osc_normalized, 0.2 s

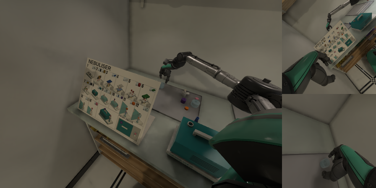R 597 -533 925, 0 2 -100, 99 -10 -1, 34, tips 15 13 124, 15 80 125, 6 44 74, -10 40 65, -21 39 59. L 494 194 1179, -2 1 -100, -31 95 1, 38, tips 15 -20 124, 24 -73 125, 6 -73 125, -10 -40 66, -22 -39 59. Base. Head -31 33. Camera 131 -45 1308, 65 -43 -63, -50 -86 6

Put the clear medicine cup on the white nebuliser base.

[0.060, -0.068, -0.118, -0.006, 0.006, -0.156, 0.25, 0.000, 0.000, 0.000, 0.000, 0.000, 0.000, 0.000, 0.000, 0.000, 0.000, 0.000, 0.000, 0.000, 0.000, 0.000, 0.000, 0.000, 0.000, 0.000, 0.000, 0.000, 0.21, 0.000, 0.000, 0.000, 0.000, 0.000, 0.000, 0.000, 0.000, 0.000, 0.000, 0.000, 0.000, 0.000, 0.000, 0.000, 0.000, 0.000, 0.000, 0.000, 0.000]
